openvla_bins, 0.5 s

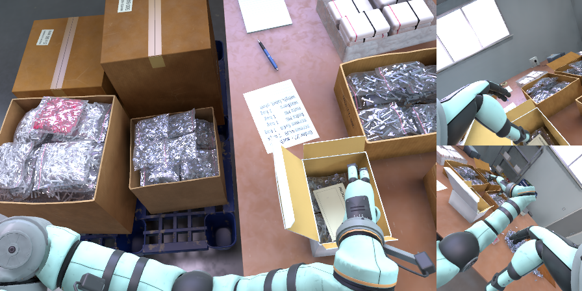R -40 269 535, 11 47 88, 99 -9 -7, 81, tips 13 -10 103, 18 89 104, 3 89 105. L 256 87 673, 42 6 90, 18 97 -15, 70, tips 13 2 104, 18 -81 105, 4 -81 105. Camera 941, -11 -47 -88

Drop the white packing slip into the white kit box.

done
